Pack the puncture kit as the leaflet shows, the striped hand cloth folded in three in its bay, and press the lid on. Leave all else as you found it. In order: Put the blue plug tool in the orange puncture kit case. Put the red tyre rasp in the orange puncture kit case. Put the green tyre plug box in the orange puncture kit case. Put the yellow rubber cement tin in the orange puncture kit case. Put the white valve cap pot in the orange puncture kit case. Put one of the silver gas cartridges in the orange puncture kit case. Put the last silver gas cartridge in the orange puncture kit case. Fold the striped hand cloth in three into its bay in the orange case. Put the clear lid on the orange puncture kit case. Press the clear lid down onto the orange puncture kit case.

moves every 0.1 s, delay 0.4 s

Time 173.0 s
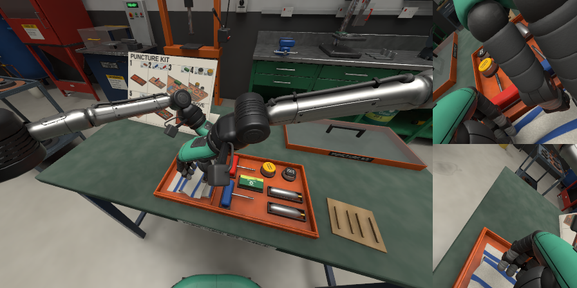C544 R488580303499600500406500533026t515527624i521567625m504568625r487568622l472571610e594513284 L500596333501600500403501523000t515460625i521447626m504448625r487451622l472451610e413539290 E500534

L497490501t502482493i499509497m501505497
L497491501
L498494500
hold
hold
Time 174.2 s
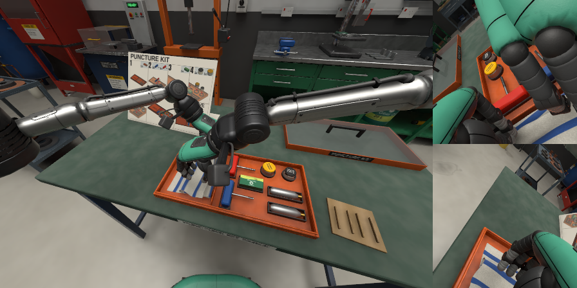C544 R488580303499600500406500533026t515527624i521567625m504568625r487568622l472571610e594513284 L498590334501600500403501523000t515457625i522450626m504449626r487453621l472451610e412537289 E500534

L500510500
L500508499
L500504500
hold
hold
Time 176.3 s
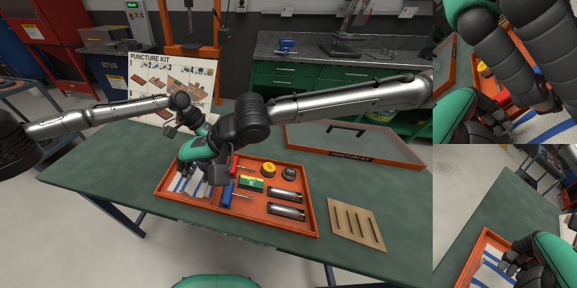C544 R488580303499600500406500533026t515527624i521567625m504568625r487568622l472571610e594513284 L500596333501600500403501523000t516453620i521440625m505443623r487443622l472441609e412539289 E500534

L498493500m500505498
L498491499
L498490500
L498490500
L498490500
hold
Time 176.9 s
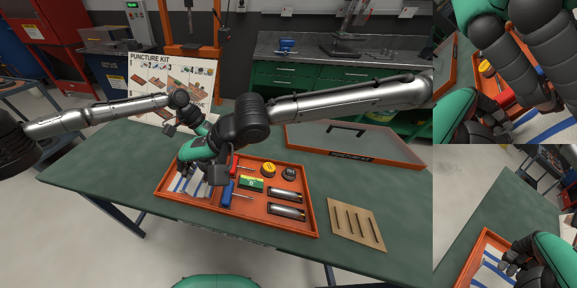C544 R488580303499600500406500533026t515527624i521567625m504568625r487568622l472571610e594513284 L499595333501600500403501523000t516453620i521440625m504444624r487446622l472444609e412538289 E500534

hold
hold
hold
hold
L500499500
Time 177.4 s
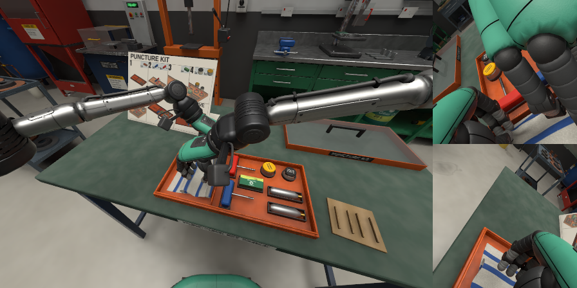C544 R488580303499600500406500533026t515527624i521567625m504568625r487568622l472571610e594513284 L498590333501600501403501523000t516453620i521440625m504444624r487446622l472444609e411537289 E500534

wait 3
L498495499
L495491499
L494488499
L495487498
L495486498i499517494
L496487499e497491498
L497492499
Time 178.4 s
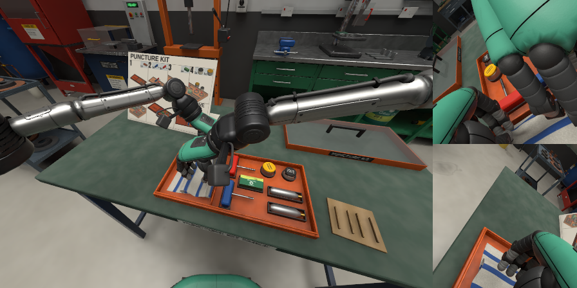C544 R488580303499600500406500533026t515527624i521567625m504568625r487568622l472571610e594513284 L497588333501600500403501523000t516453620i521440625m504444624r487446622l472444609e410536288 E500534

Lt503482491m500505498r500501500l500501500
hold
hold
Lm501505498
R501500500501500500500i500501500l500499500
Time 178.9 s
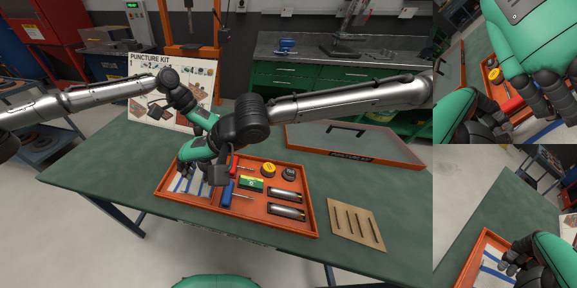C544 R488581303499600500406500533026t515527624i521567625m504568625r487568622l472571610e594513284 L495582332501600501403501523000t515453621i520441625m504445624r487446622l472444609e408533287 E500534

R508504500507500498500t500504499i500499500m500499500
R514509502512500495500t501500500 Lt503481491
R512513505515500494500t500503500i500499500
R506516509515500495500t500498500 Lm500506498r500501500
R501519509513500496500e492503507 L500500500i500518493l500501500
R500521508510500497500t500498500 Lt503481490
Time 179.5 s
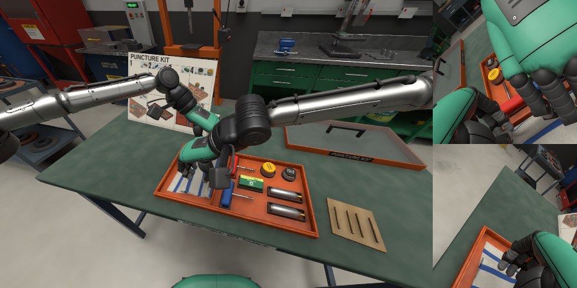C544 R490581303501600504406499533025t515527624i521568625m504568625r487568622l472570610e594513283 L495583332501600500403501523000t515453621i520441626m504445624r487447622l472445609e408533287 E500534

R500519505506500498500
R500515503 Lm500506497r500501500
R501511502
R501508501
R501504501
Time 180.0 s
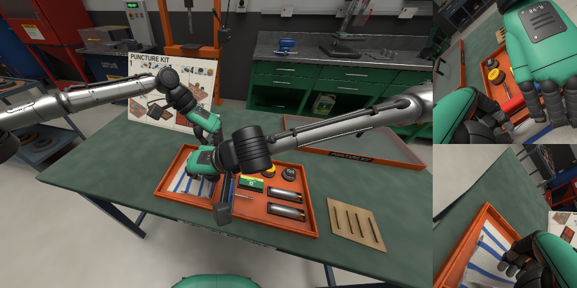C544 R493590308509596527406499533025t515527624i521567625m504567625r487568622l472570610e592514285 L495583332501600500403501523000t516452621i521440626m504445625r487448622l472446609e408533287 E500534

hold
hold
Rt500502500i500498500m500497500r500497500l500497500
R500500499i500499500m500499500r500494500l500494500
Rt501511498i500495499m500497499
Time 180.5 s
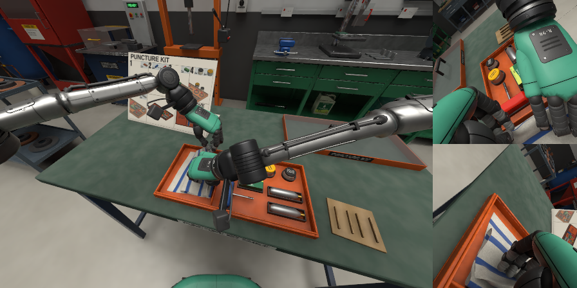C544 R494596309510595529406499533025t515527624i521567625m504567625r487568622l472570610e591518287 L495583332501600500403501523000t516452621i522440626m503446624r487449622l472446609e408533287 E500534

Rt500503500i500497500m500498500r500498500l501499500
R500500500t501508498i500496499m500497499r500497500l501497500
Rt501516494i500491497m500494498r500497500l500497500
Rt502524490i499487496m500492497r500496500l500496500
Rt502519492
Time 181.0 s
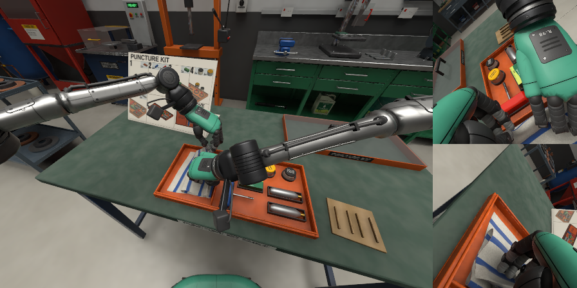C544 R494596309509595529406499533016t516533623i521563625m504565625r487562622l472564610e591518287 L495583332501600500403501523000t516452621i522440626m503446624r487449622l472446609e408533287 E500534

R499500500i499491497m500495499r500498500l500498500
Rt502514494i500489496r500498500l500498500
Rt502515493i500488496m501495499r500497500l500497500
hold
Rt502516493i499487496m500494499r500498500l500497500
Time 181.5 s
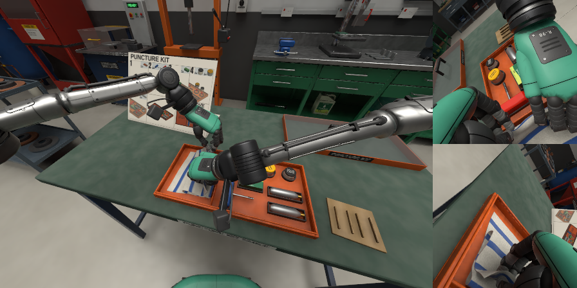C544 R494596309509595529406499533000t516545620i520558624m504557623r487558622l473561610e591518287 L495583332501600500403501523000t516452621i522440626m503446624r487449622l472446609e408533287 E500534

R501500499r500498500
Ri499486495m500494498r500498500l500498500 Li498519493
Rt503518491i500485494m501493497r500497500l500498500
Ll500501500
R500498500 L500500500t503480490
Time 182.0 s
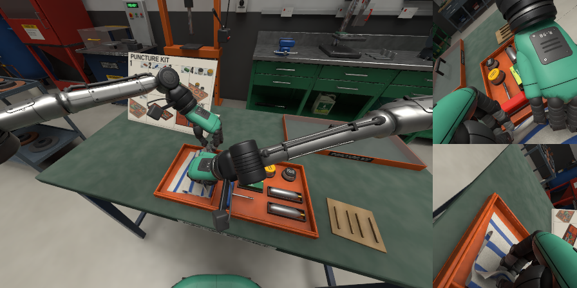C544 R493597309509595529406499533000t516545620i521558625m504556624r487555622l472557610e591518287 L495583332501600500403501523000t516452621i522440626m503446624r487449622l472446609e408533287 E500534

R498494499 L499501501
R496490498 L499503503m501506498
R494486497498500501500l500499499 L500506504
R492484498496500501500 L501509504m501506497
R491485499497500501500e493486499 L501508503r500501500
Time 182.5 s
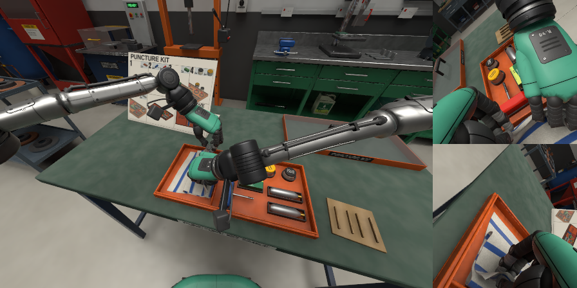C544 R494596309510595529406499533000t516545621i522557625m504555624r487552622l472555610e591518287 L495583332501600500403501523000t515452621i520440626m503446624r487449622l472447609e408533287 E500534

R491487498498500501500e494490500 L500507502
R494492498e497494500
R498497499499500500500e500498500
hold
hold
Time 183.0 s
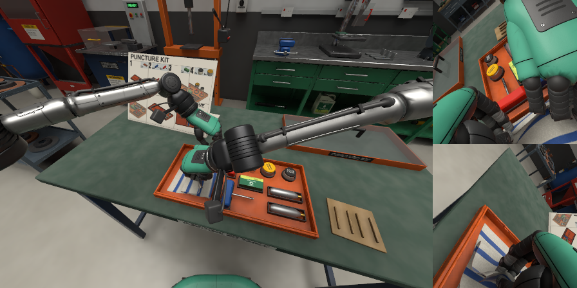C544 R490589308508596525406499533000t516545621i522557625m504555624r487553622l472554609e589514287 L495587334501600500403501523000t515453622i520440626m504446624r487449622l472447609e409535288 E500534

R491496501498500501500 L494497502
R481492504497500501500 L488494504
R475492506498500501500 L479494507
R474494506 L473496509
R473498505 L472500509
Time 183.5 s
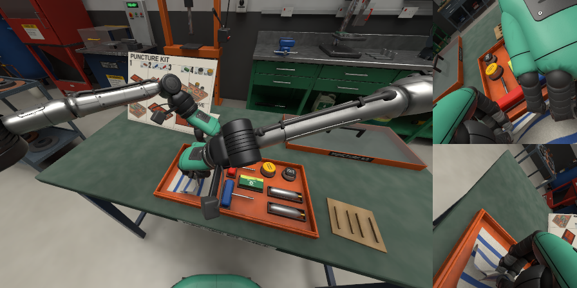C544 R489587308508597524406500533000t516546621i522557625m504555624r487554623l472554609e588512287 L495587334501600500403501523000t515452622i520440626m504446624r487450622l472447609e409535288 E500534

R474503504e473500508 L474503508e490500493
R476507504 L477507507e492500494
R479508504500500500500 L480509506
R485509503500500498500 L486509504500500498500
R492508501499500496500 L492508502499499495500
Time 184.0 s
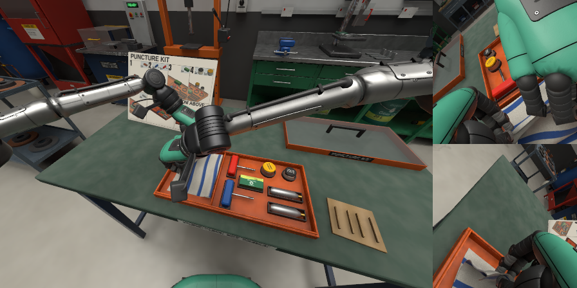C544 R476585312507598521406500533000t516546621i522557625m504555625r487554623l472554609e578512291 L483586337501600500403501523000t515453622i520440626m504446625r487450622l472447609e405536285 E500534

R502502499498500493500 L501502499498499492500
R509496497496500489500 L509496497498500488500
R514495495495500486500 L514494496497500486500
R516498494495500485500 L517496496497500484500
R516501495495500484500 L518500496497500484500
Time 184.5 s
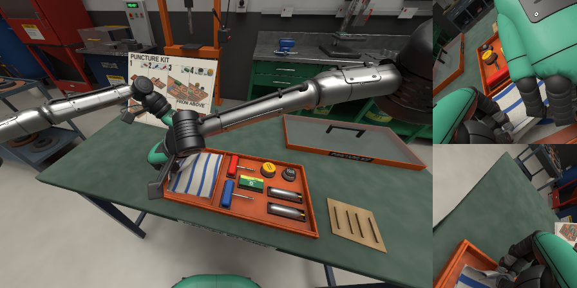C544 R468590314511597519406504533000t516546621i522557625m504555625r487554622l472554609e567513294 L475590339506600499403506522000t515453622i520440626m504446624r487450622l472447609e401538282 E500534

R516504496495499484500 L518504496496500484500
R514506496494500484500e484497500 L516508497496500484500e503518499
R512508496494500484500 L512509497496500484500
R508507497495500485500 L508508498497500484500
R505506498496500487500 L505506500497500486500e506525495
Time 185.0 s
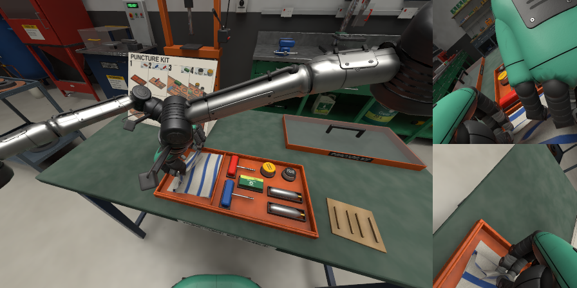C544 R477589311536593511410531532000t516546621i522557625m504555625r487553622l472554609e562510293 L485588337532595493408532521000t516452622i520440626m504446624r487450622l472447609e400545281 E500534

R502503499497500492500 L502504501498499492500
Li500519492
R500500499500500499500 L501500500500500499500
hold
hold
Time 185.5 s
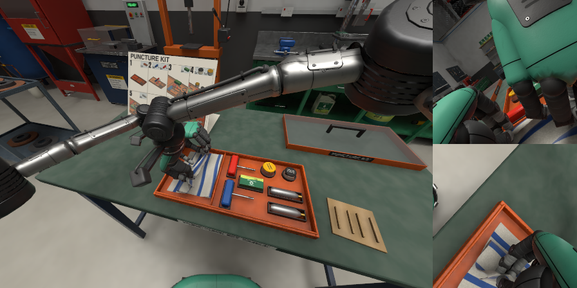C544 R483592310559581503422556527000t516546620i522557625m504555625r487553622l472554609e554510293 L490592335556582487420557519000t516452622i520440626m504446625r487450622l472447609e402556279 E500534

hold
R505502497 L504501499
R510504496499501501500 L508503497
R512505496 L511504497e505508500
R510505497 L510505498e505510500
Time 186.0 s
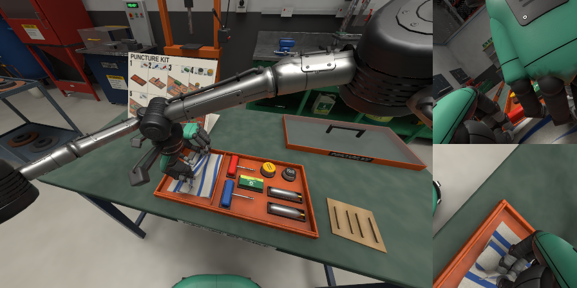C544 R483592310560580502423557527000t516546620i522557625m504555625r487553622l472554609e552510293 L490592335557581487421559518000t516452622i520441626m504446625r487450622l472447609e403558279 E500534

R506505499 L506506499e504507500
R502505500 L502506499
R499505500 L498504500
R497505500 L497504500501500501500
R495503500501500502500 L496503501501500503500
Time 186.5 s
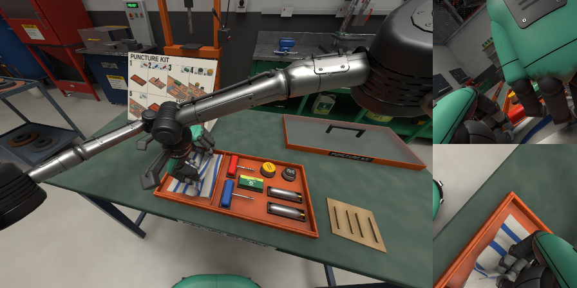C544 R488594308559581501422557527000t516546620i522557625m504555625r487553622l472554609e556510294 L494594334557581487421559518000t516452622i520441626m504446625r487450622l472447609e404560279 E500534

R495502500502500505500 L497502501501500505500
L498501501501500504500
hold
hold
hold
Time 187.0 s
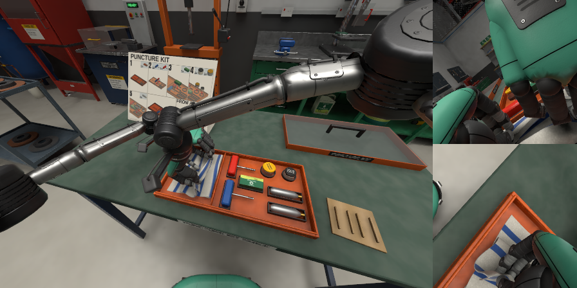C544 R486596309558582501421555528000t516546620i522557625m504555625r487553622l472554609e556512294 L493597334555583488419556519000t516452622i520441626m504446625r487450622l472447609e405561279 E500534

R502500500503500511500 L502499499503500511500
R504500499506501521500t503517492i498486495e540498497 L505499498505500521500
R506499498507501525500e547500494 L507498498506500525500t502486494i500516495m501504498r500498500l500499500
R505500498506501525500t502516493i498487495m500494497e547504492 L506500498506500525500t500499500i501509498m500501500r500496500l500497500
R504501498506500525500t502515494m500494498r500498500l500499500 L503501499506500525500t499508502i501505499m500499500r500495500l500495500
R502500499505500522500t502514495i499488496 L501501500505500522500t498511502i500502498m500496500r500494500l500494500
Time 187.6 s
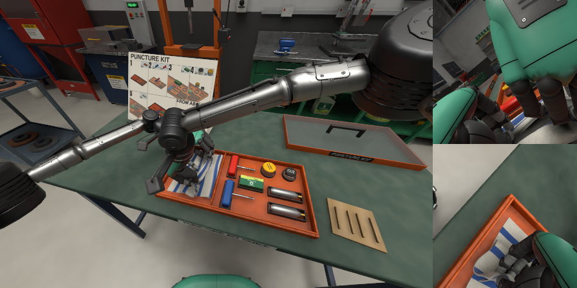C544 R486597309551586503417548529000t516546620i522557625m504555625r487553622l472554609e561512294 L493597334548587489415549520000t516452622i520440626m504446625r487450622l472447609e405559279 E500534

R500501499502500514500t502508497i500491497m500496499r500501500l500501501 L500500501503500513500t498513502i499500498m500494500r500494500l500494500
R498501501499500505500t501497501i500497499m500501500r500505499l500505501 L498499501t499510502i499498500m500496501r500497500l500497500
R495500501499500501500t500486503i500505500m500508500r500511500l500510500 L496500500500500501500t500508501i500494501m500494501r500494500l500494500
R494499501t500490503i500502500m500504500r500506500l500506500 L495501500t500502500i500496501m500497500r500496500l500497500
R496499501t500486502i500508500m500508500r500508500l500508500 L496500501t500505499i500492500m500493500r500492500l500492500
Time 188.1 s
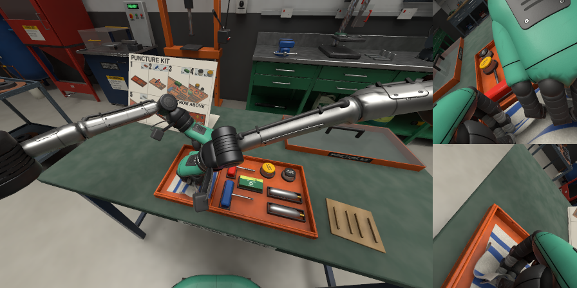C544 R486598309509599514406504533000t515546621i520557625m504555625r487551622l472553609e583517290 L493599335505600499403505523000t516459623i521444625m504445625r487445621l472442609e408546286 E500534

R497500502t500496500i500502500m500502500r500502500l500503500 L496500501t500500499i500498500m500499500r500499500l500499500
R497500501t500493500i500507500m500506500r500507500l500507500 L495500501t500505500i500494500m500495500r500495500l501494500
R496499501t500493500i500508500m500507500r500508500l500508500 L495499501t500506500i500494500m500495500r500494500l500494500
Rm500507500 L497499501l500493500
Lm500497500l500497500
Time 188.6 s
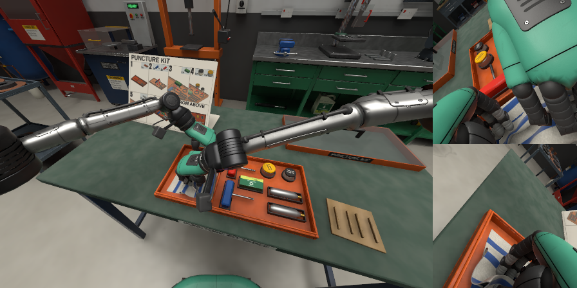C544 R484598309504599513406499533012t515533625i521560625m504561625r487561622l472562610e584519291 L492599335501600500403501523017t515470625i521438626m504437625r487437621l472435609e409545287 E500534

hold
hold
hold
hold
hold
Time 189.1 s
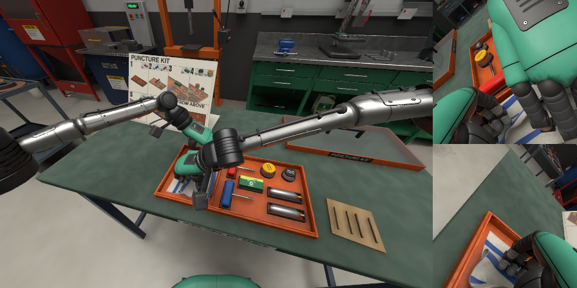C544 R483598310504599513406500533031t515524625i521570625m504570625r487570622l472572610e583519291 L490598336501600500403501523031t515476624i521430625m504430625r487429621l472427609e408545286 E500534

R503494499502500505500i500499500 L503494498501500504500t500499500i500501500r500501500l500501500
R506488497504500511500t500501500i500498500m500499500r500499500l500499500 L505489497502500507500r500502500l500503500
R507484497505500514500 L506487497502500509500t501494499i500503499m500502499r500506500l500506500e507483507
R506485498504500514500t500502500i500498500m500498500r500498500l500498500 L505489498502500510500t501488498i500506499m500503499
R502489499504500513500t500505499m500499500r500495500l500495500 L501491500502500509500t500499500i500501500m500502500r501500500l501500500
R497494500505500513500t500501500m500498500r500499500l500499500 L497494501502500509500t500498500i500501500m500501500r500498500l500498500
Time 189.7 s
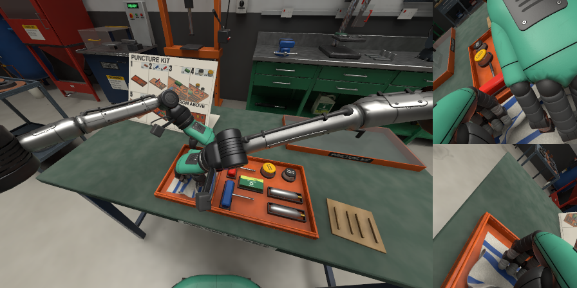C544 R484596310499599515406494533032t515524625i521570625m504570625r487570622l472572610e585519290 L491597335497600501403497523031t515476624i521430625m504430625r487429621l472427609e409544286 E500534

R494500500504500512500 L495499501502500508500t500505502i500498501m500501501r500498500
R494504500504500511500t500499500 L494502501502500507500t500503501
R494508500503500509500 L495505500501500505500
R495510501503500508500 L497507499501500503500
R496510501 L498508500
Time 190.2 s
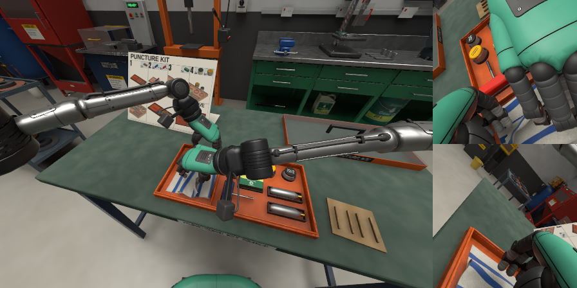C544 R483590309475594523410468531026t515527624i521568625m504568625r487567622l472569610e599529284 L490592335480598505405480522023t515471624i521433625m504432625r488432622l473430609e412536289 E500534

R498510500 L498508501
R498507500e498503501 L499507501
R499505500 L500505500
L500503500
hold
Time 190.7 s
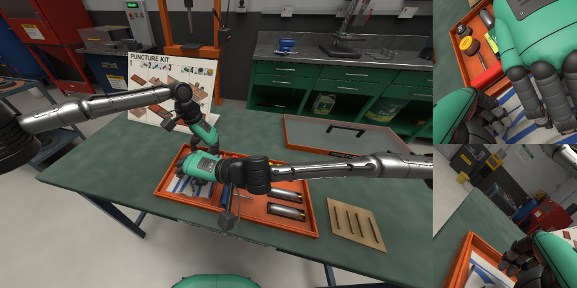C544 R480594310463589528415456530026t515526624i521568625m504567625r487568622l472570610e601544281 L488595335474596506406473521026t515474625i521432626m504433626r487432622l472430609e413536290 E500534

R500501500 Lm500499500
hold
hold
R502501500t501498501 L501503499m500499500
R503502500 L502503499l500498501
R505501499 L504503499
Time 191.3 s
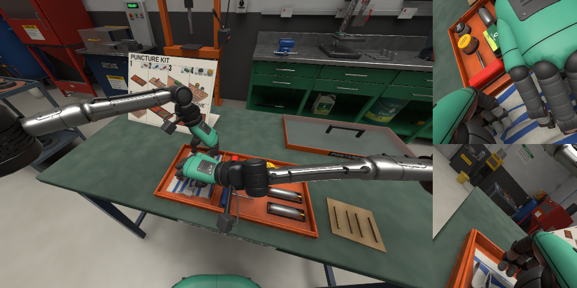C544 R480596310463589528415456530025t514527624i521568625m504567625r487568622l472570610e601545282 L488597336475597507406474521026t515474625i521433626m504433625r487432622l473431609e413537290 E500534

R507500498t501496501 L505503498m500499500
R508500498t501495501 L506503498i501500500l499495500
R507501499 L507502498
R507501499 L506502499l499494500
R507501499t501495500 L505503499l499494501
L504503498
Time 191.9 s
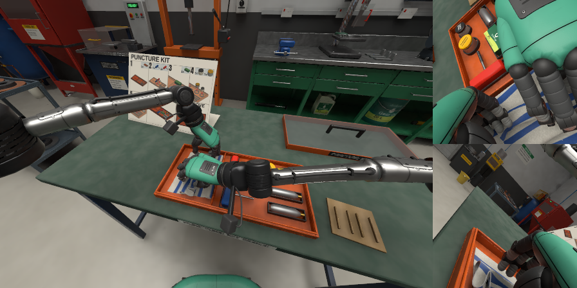C544 R482596309463589528415456529024t515528624i521568625m504567625r487568622l472570610e603545280 L489597336475597507406474521026t515474625i521433626m504433625r487432622l473433609e414537290 E500534

R502501500t500494501 Li499499500
Ll499494500
hold
Rt500494501 Ll500493500
L501503499
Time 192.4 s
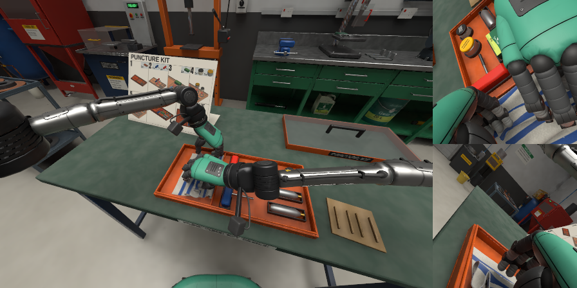C544 R485596309463589528415456530025t515527624i521568625m504567625r487568622l472570610e606545278 L492597335475597507406474521026t515474625i522433625m504432625r487432622l472432609e415537291 E500534

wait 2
Rt500495501r500499500l500499500
R499501502500500501500t500498500i500499500 L499503499499501503500
R496501503500500502500t500500501i500498500m500498500r500498500l500498500 L497503500499501504500t500499500r500502500l500498500
R494502504500500502500t500503500i500499500m500499500r500495500l501495500 L494503501i500501500m500501500r500501500l500499500
R492502503499499502500t501511497i500495499m500497499r500495500 L490504502499500503500t500498500i500502500m500502500r500502500l500501500
R490501504499499502500t501500500i500499500m500499500r500497500l500498500 L488505502499500504500t500495499m500501500r500505500l500507500
R489501504498499500500t501506498i500497499m500498499r500497500l500498500 L487505502499500503500t501488497i500505499m500502499l500508500e497497499
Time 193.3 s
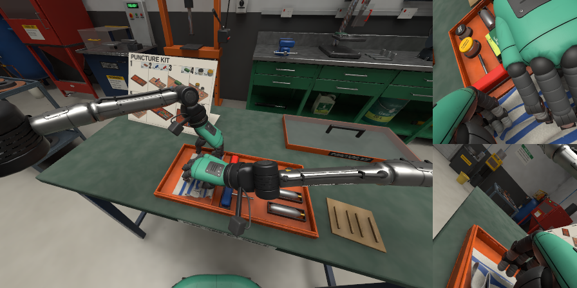C544 R485596309462589528416455530026t515527624i521567625m504567625r487567622l472569610e606545278 L492597335474596508406472521026t515474625i521433625m504432625r487432622l472429609e415537291 E500534

R490501503495499494500t499496502i500500501m500499501r500499500 L488505503498500498500t502481494i500509497m500504498r500504500
R492501503492499486500t499500501i500497500m500496500r500499500 L490505503497499492500t502483494i500509497m500505498
R492502503490499478500i500498501m500496501e457430527 L492505501496499486500t501487495i500508498m500504499r500501500l500501500
R493504503489499474500t501505499i500497499m500498499r500497500l500497500 L493505500495500482500t500494498i500504499m500503500r500501500
R495503503490500476500t500499501i500499500m500499500r500499500l500499500 L493505500494500482500t498516505i500494502m500498502r500497500l500497501
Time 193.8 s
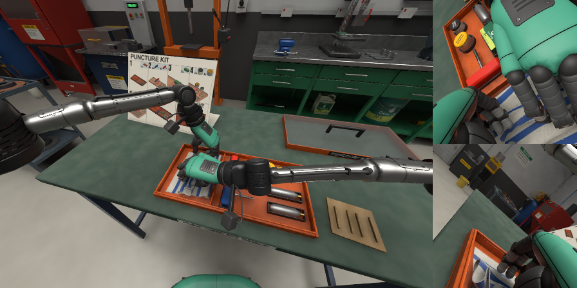C544 R480597310461589524416455530015t516534623i521563624m504564625r487562622l473564610e602546281 L487597336471595508407470522014t516465623i521437625m504435624r487438622l472436609e414535291 E500534

R497502503492500482500t501499500r500498500l500498500 L494505501495500485500t498519505i500492502m500495502r500495500l500494501
R498501502495500490500r500501500l500501500e475477500 L496504502497500492500l500493500
R499501501t500496500i500502500m500502500r500503500l500502500 Lt500508502m500497501l501495500
R498501501t499492501i500505500m500505500r500506500l500506500 L499503501t500508501i500494501m500494501r500496500l501492500
R497501501500500501500t499494501i500504500m500504500r500504500l500504500 L497502501m500495501r500498500l501494500
